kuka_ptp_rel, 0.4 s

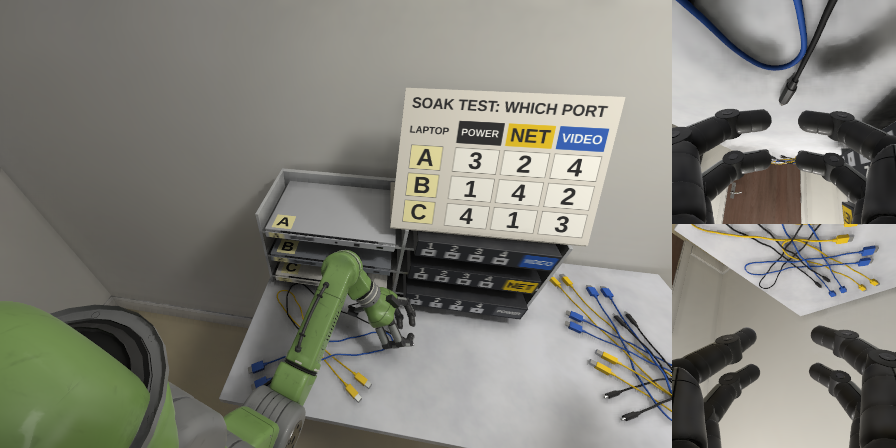R joints 47 8 46 99 72 -136 -52, 499 -520 1110, 70 -26 -66, 34 94 0, 45, tips 18 -30 146, 18 31 146, -18 31 146, -18 -31 147. L joints 0 5 17 90 87 -126 -114, 513 27 847, 10 -67 -74, 99 15 -1, 19, tips 18 18 131, 18 -17 130, -18 -18 131, -18 18 130. Torso joints 672. Base. Head 25 41. Camera 109 34 1527, 68 32 -66, 42 -91 0

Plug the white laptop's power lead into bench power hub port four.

R: GRIP(44.7)
L: PTP_REL {A1 1.88, A2 0.31, A3 -5.16, A4 -3.30, A5 0.30, A6 11.39, A7 -12.42}
L: GRIP(19.4)
